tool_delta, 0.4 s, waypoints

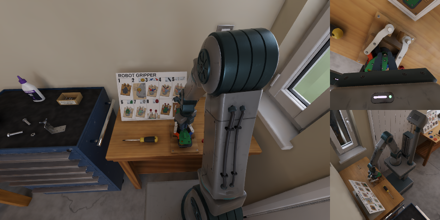R 103 601 434, 0 100 0, 79 0 61, 15. Base. Camera 682, 0 73 68, 100 0 0

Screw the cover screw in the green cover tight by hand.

R499500500500500389500 B500500500
